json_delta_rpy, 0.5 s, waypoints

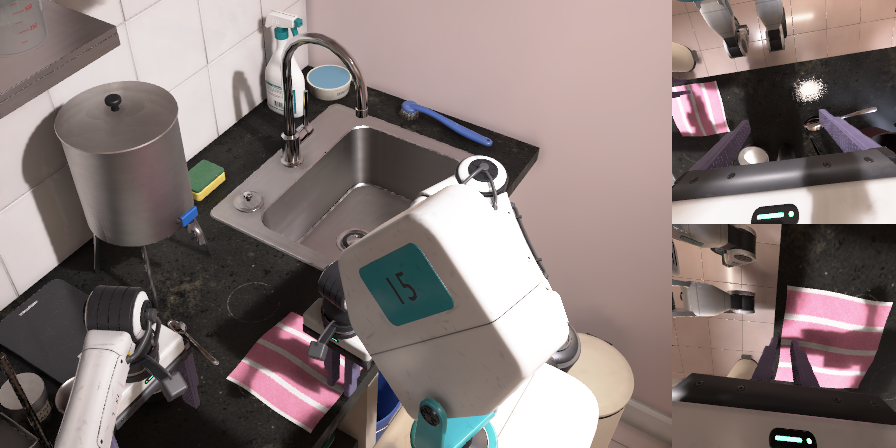R 346 -176 841, 3 -1 -100, 100 -5 3, 25. L 440 139 1027, 0 0 -100, 0 100 0, 128. Camera -92 471 1971, 41 -60 -69, -83 -55 -1

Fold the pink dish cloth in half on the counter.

{"right": {"position": {"x": -0.7, "y": 0.2, "z": -12.0}, "rotation": {"roll": 0.1, "pitch": 0.0, "yaw": 0.0}}}
